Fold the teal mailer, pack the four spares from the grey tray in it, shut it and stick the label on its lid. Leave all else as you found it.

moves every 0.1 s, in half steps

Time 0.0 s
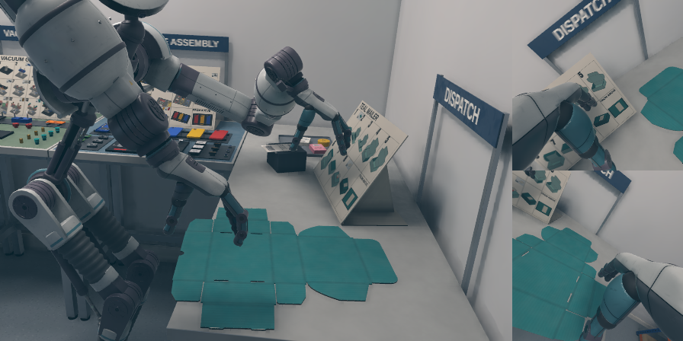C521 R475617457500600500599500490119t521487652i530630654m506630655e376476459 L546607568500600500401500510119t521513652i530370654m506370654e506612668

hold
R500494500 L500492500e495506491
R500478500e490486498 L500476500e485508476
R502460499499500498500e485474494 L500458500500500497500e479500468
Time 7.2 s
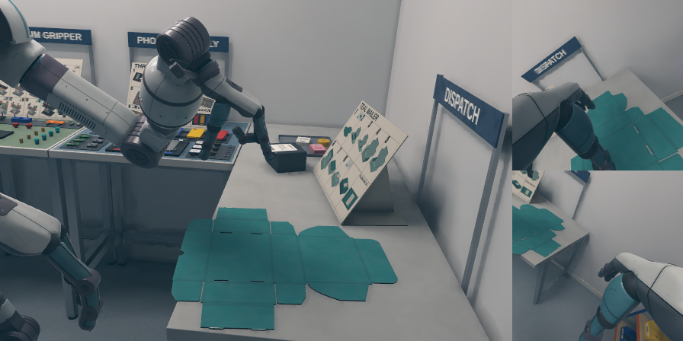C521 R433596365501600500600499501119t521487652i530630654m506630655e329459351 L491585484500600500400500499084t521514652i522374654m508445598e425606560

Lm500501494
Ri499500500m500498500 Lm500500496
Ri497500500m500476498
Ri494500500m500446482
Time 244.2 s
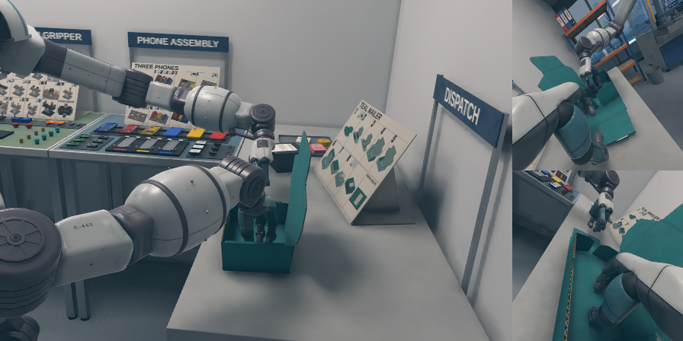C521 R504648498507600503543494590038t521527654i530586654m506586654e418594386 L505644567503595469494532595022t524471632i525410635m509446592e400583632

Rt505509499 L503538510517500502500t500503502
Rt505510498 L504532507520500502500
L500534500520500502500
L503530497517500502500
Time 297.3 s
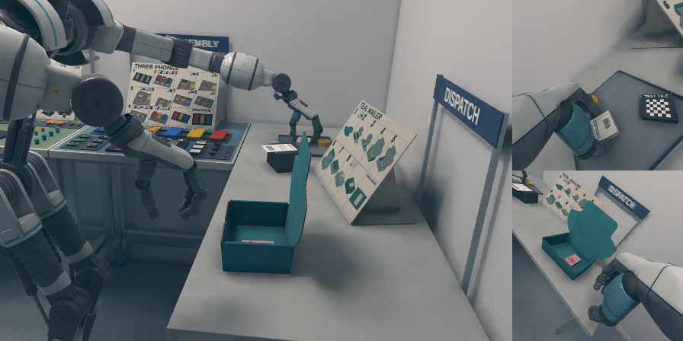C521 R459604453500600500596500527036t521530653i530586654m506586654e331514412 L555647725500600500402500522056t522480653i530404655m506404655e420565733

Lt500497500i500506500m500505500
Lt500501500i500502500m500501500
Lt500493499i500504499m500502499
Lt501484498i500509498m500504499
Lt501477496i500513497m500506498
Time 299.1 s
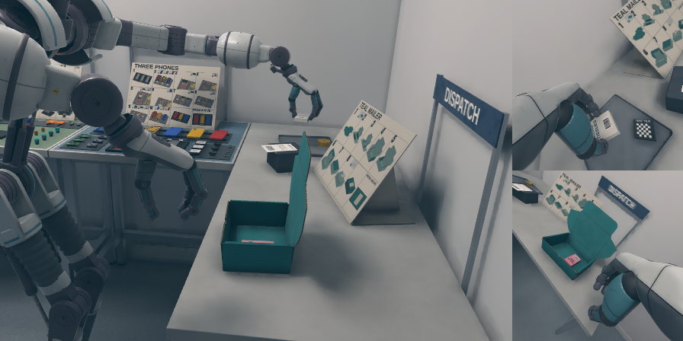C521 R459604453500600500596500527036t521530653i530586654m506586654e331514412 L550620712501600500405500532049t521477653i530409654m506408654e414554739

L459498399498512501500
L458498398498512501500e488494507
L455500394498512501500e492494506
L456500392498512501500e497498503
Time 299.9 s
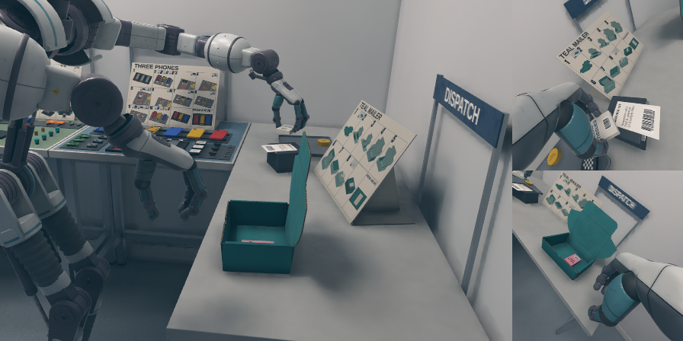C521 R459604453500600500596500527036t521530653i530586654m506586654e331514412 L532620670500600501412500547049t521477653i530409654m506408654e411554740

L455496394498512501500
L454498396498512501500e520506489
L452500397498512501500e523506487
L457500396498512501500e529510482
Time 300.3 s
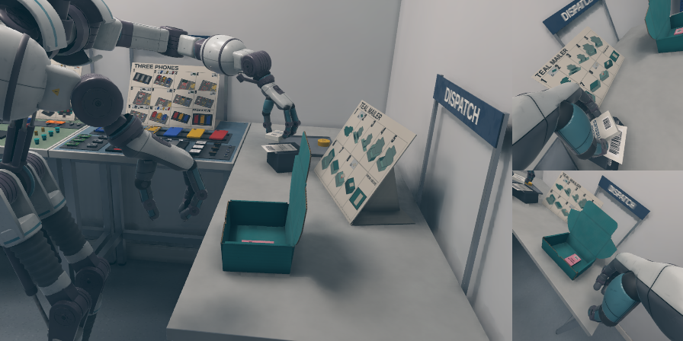C521 R459604453500600500596500527036t521530653i530586654m506586654e331514412 L522619648500600500416500555049t521477653i530409654m506408654e415556738

L459502396498512501500e535516477
L459504399500512500500e538518474
L458504398500512500500e538518471
L458500395498512501500
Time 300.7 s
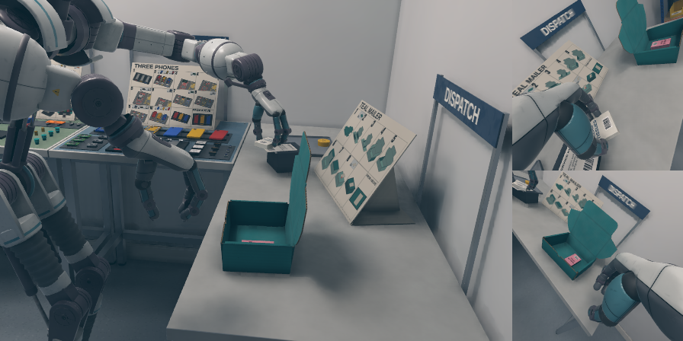C521 R459604453500600500596500527036t521530653i530586654m506586654e331514412 L511620623500600500422500563049t521477653i530409654m506408654e423559732

L460500394498514501500
L459506396498514501500
L461504398500512500500e550522454
L459502399500510500500t503478496i499514498e552518450
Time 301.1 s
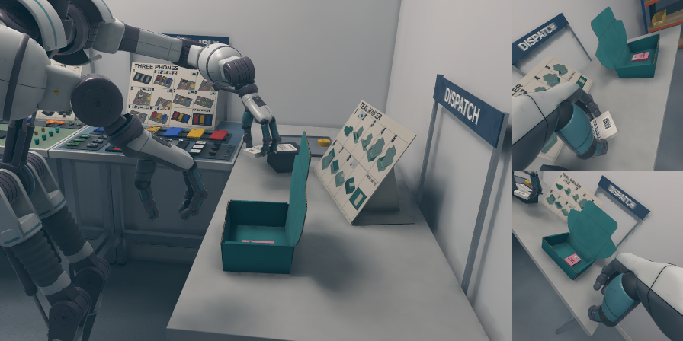C521 R459604453500600500596500527036t521530653i530586654m506586654e331514412 L502620601500600500428500570049t521477653i530409654m506408654e434564723

L457498396500512500500e554520446
L457496396500512500500e554522440
L458498398500514500500e553522436
L465496397500516500500e556518429
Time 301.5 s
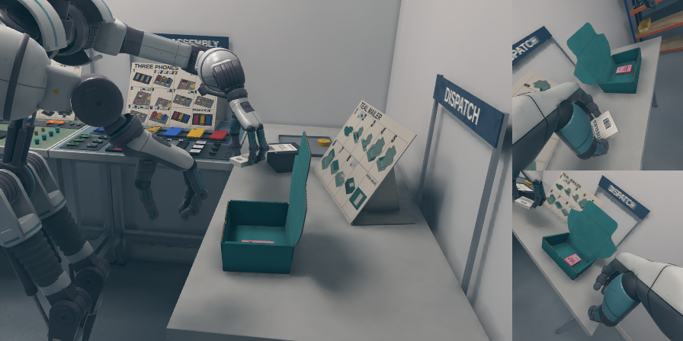C521 R459604453500600500596500527036t521530653i530586654m506586654e331514412 L493620579500600500435500576049t522477653i530409655m506408654e445569710

L474496392498520501500e556516420
L486498390498528501500e557510415
L496500390499534498500e555504412
L502502395499536498500e550502413
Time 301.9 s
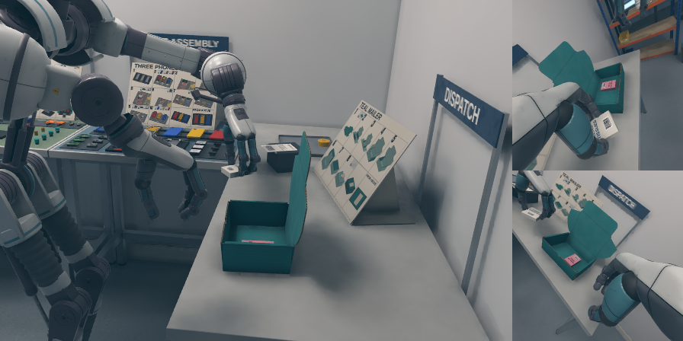C521 R459604453500600500596500527036t521530653i530586654m506586654e331514412 L489620558499600500448499585049t522477653i530409655m506408654e458571691

L506500400497536500500e545498412
L513500405498538501500
L523498404499538498500
L538500404499536498500
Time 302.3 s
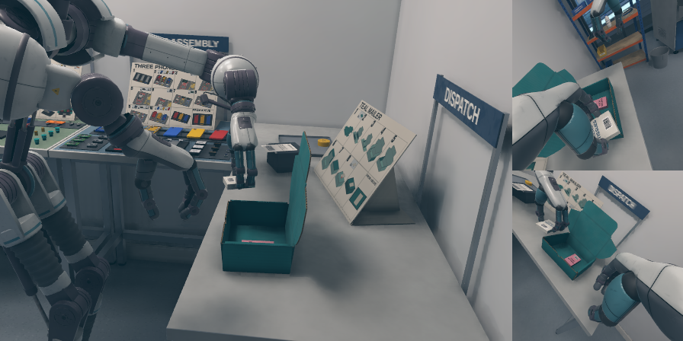C521 R459604453500600500596500527036t521530653i530586654m506586654e331514412 L492620534500600500477500597049t522477653i530409655m506408654e467570671

L552500406497534500500
L555512416498530501500
L548528435500526500500
L528524464499514498500
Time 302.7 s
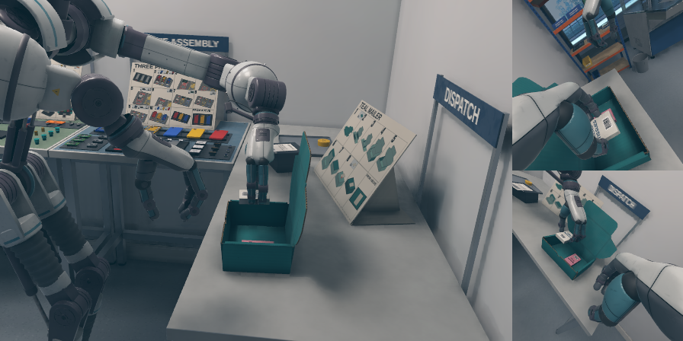C521 R459605453500600500596500527036t521530653i530586654m506586654e331514412 L502623516499600501501500600049t522477653i530409655m506408654e472571649

Lt501478496
hold
L498498504499500498500
hold
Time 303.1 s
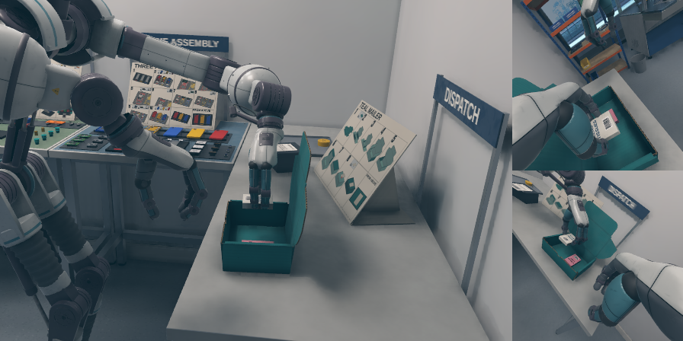C521 R459604453500600500596500527036t521530653i530586654m506586654e331514412 L503623515500600500502500600049t522477653i530409655m506408654e472572648

hold
L505534503e498508501
L506564508
L506580511
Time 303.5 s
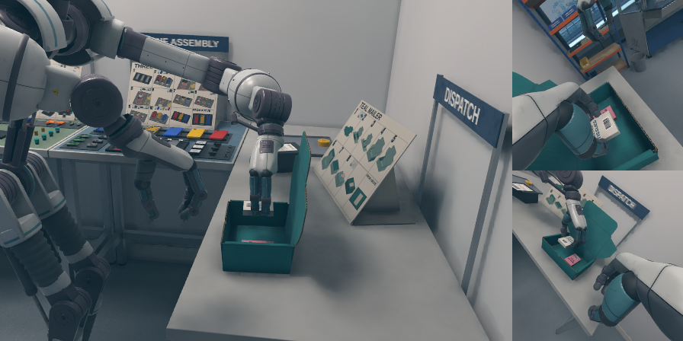C521 R459605453500600500596500527036t521530653i530586654m506586654e331514412 L504630515500600500502500600049t522477653i530409655m506408654e471574648

L506574508
L504562505
L500550503
L500536500
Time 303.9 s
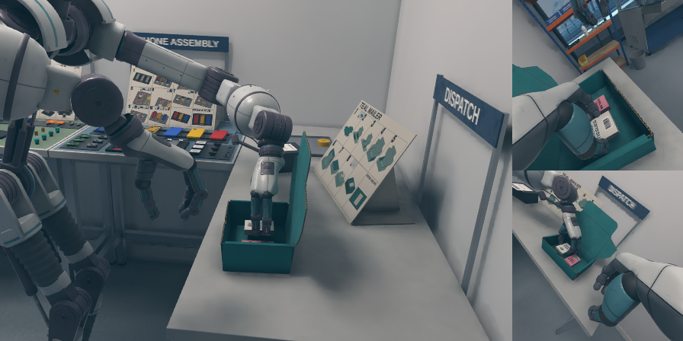C521 R459604453500600500596500527036t521530653i530586654m506586654e331514412 L505644517499600500502501600049t522477653i530409655m506408654e468582648

L500530500
L501514502
L498504501502500499500e503494500
L498504501e503492497
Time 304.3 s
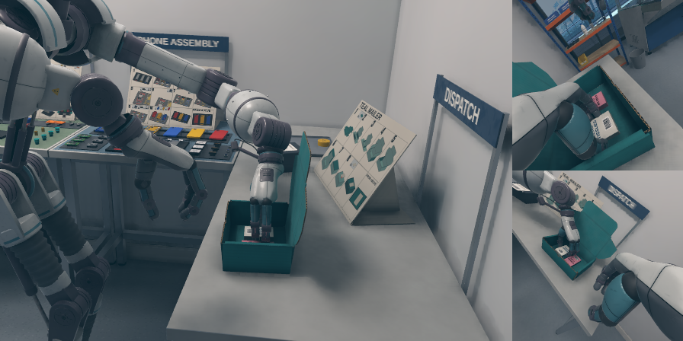C521 R459604453500600500596500527036t521530653i530586654m506586654e331514412 L505647517500600499502501600049t522478653i530409655m506408654e468583647

hold
hold
Lt500484497i500510498m501505499
Lt500494500i500504500m500502500
Lt500501500i500499500m500499500
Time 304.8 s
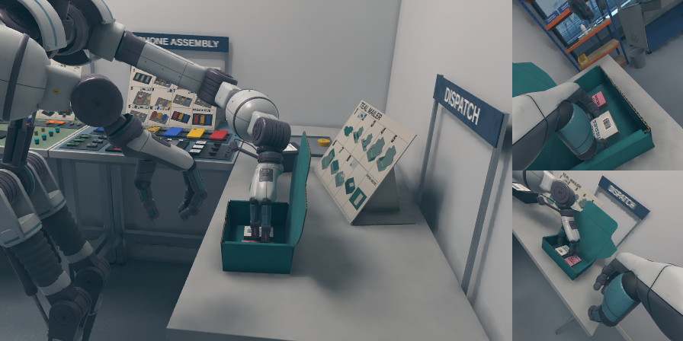C521 R459604453500600500596500527036t521530653i530586654m506586654e331514412 L505647517500600499502501600050t522478653i530408655m506408654e468583647

hold
Li500499500m500499500
Lt501500500i500499500m500498500
Lt500502500i500497500m500496500
Lt500504500i500494500m500493500
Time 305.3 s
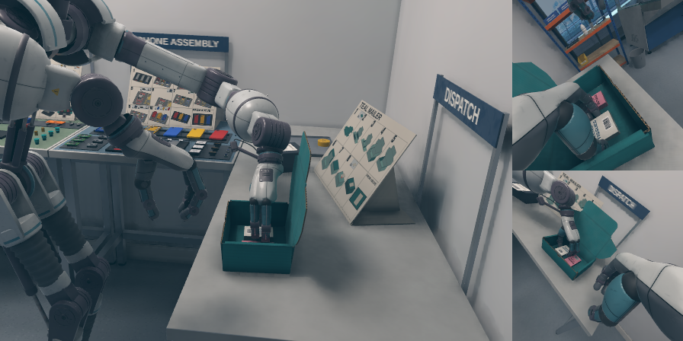C521 R459604453500600500596500527036t521530653i530586654m506586654e331514412 L505647517500600500502500600054t522480653i530406655m506407654e468583647

Lt500504500i500496500m500493501
Lt500504500m500494501
L500498500m500495501
L500482500t500504500
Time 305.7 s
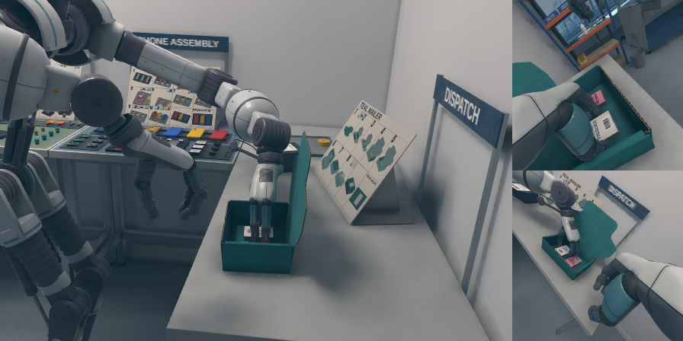C521 R459604453500600500596500527036t521530653i530586654m506586654e331514412 L505648517500600500502500600060t522482653i530402655m506401654e468583647

L498460501
L500438503500498500500m500502500
L497426503t499499500m500503500e513462513
L495410504501494502500e517450515
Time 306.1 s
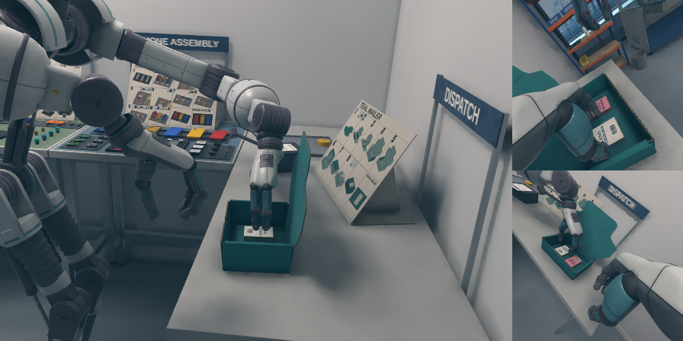C521 R459604453500600500596500527036t521530653i530586654m506586654e331514412 L505636517500600500501500600064t522485653i530402655m506400655e470577649

L491400508501488502500t500497500e515448521
L475424526498478501500e504462549
L457458548498468501500
L451486563500464500500
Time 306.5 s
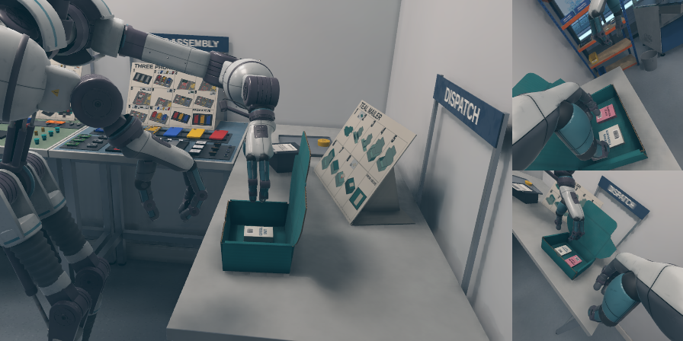C521 R459604453500600500596500527036t521530653i530586654m506586654e331514412 L501621521500600500489500599061t521482653i530402655m506401655e471569659

L457494564500462500500
L465502562501462502500
L476504559501462502500
L483502558501464502500
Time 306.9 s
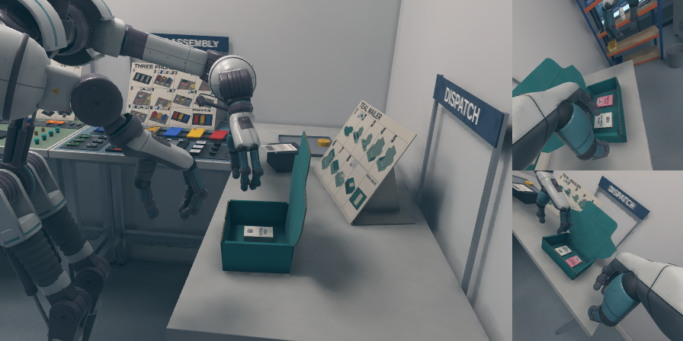C521 R459604453500600500596500527036t521530653i530586654m506586654e331514412 L492619536500600500458500591061t521482653i530402655m506401655e466571674

L487502557500464500500
L491502559500462500500e477506545
L492502560501462502500
L495500561501462502500
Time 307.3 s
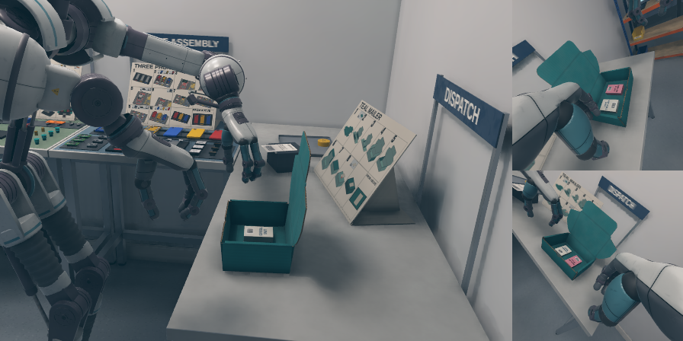C521 R459604453501600500596499527036t521530653i530586654m506586654e331514412 L490619549500600499434501575061t521482653i530402655m506401655e461572684

L494502559503464500500
L498500564502464499500
L501500571502462499500e476502543
L506502580501462502500e473498546
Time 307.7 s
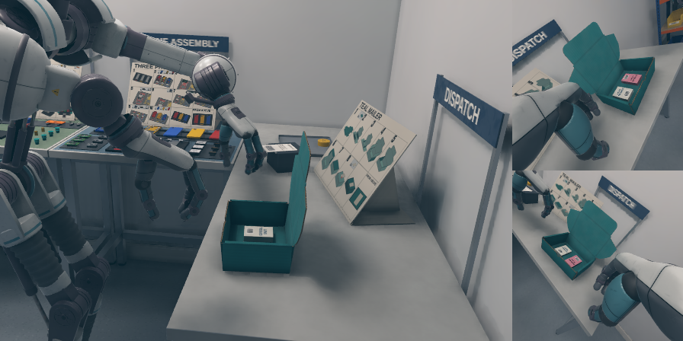C521 R459604453500600500596500527036t521530653i530586654m506586654e331514412 L489620561500600499418501557061t521482653i530402655m506401655e455575693

L514502587501464502500e469494551
L526502595503468500500e463490556
L536502602503470500500e458486560
L545500603503474500500e457482561
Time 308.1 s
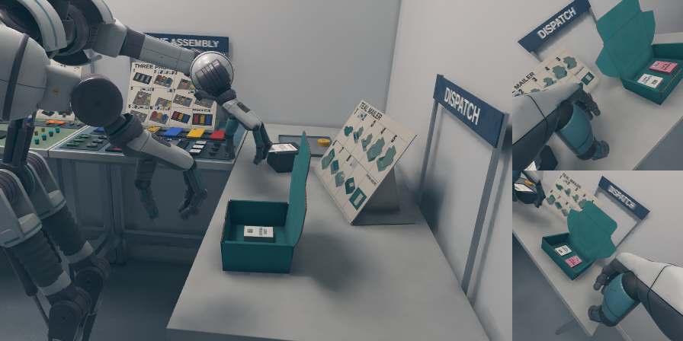C521 R459604453500600500596500527036t521530653i530586654m506586654e331514412 L494620580500600499406500534061t521482653i530402655m506401655e447573706

L546502601501476502500e457482558
L541502601500476500500e456482554
L538502601502476499500e455482552
L538498601502476499500e457480548
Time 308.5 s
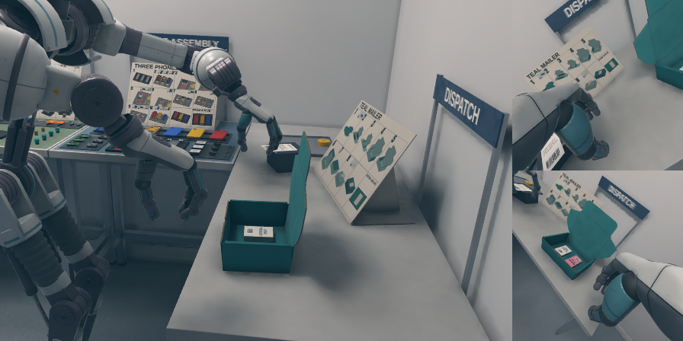C521 R459604453500600500596500527036t521530653i530586654m506586654e331514412 L503620602500600499401500516061t521482653i530402655m506401655e437569718

L541496601500476500500e460480543
L542498602500476500500e460480540
L545500603502476499500e462482533
L546498604502476499500e464484529
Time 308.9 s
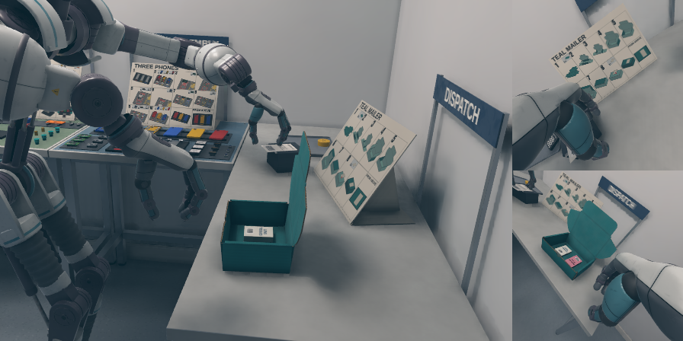C521 R459604453500600500596500527036t521530653i530586654m506586654e331514412 L513619627500600499400500496061t521482653i530402655m506401655e428565727

L545498606500476500500e466484528
L542500605501476502500e470484527
L542500602502476499500e474484521
L545502603502476499500e478488518
